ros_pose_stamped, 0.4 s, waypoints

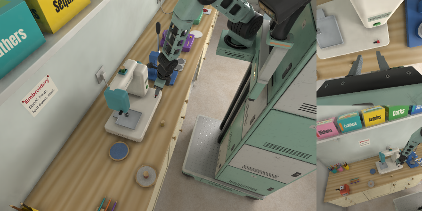R 555 162 152, 20 0 -98, 0 -100 0, 40. Camera 313 839 966, 20 -57 -80, -94 -34 0
pose: {position: {x: 0.5554, y: 0.1623, z: 0.1518}, orientation: {x: -0.995, y: 0.000, z: -0.103, w: 0.000}}
gripper: {position: 0.0402}

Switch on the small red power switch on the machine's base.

pose: {position: {x: 0.5231, y: 0.1786, z: 0.2153}, orientation: {x: -0.995, y: 0.000, z: -0.103, w: -0.001}}
gripper: {position: 0.0958}
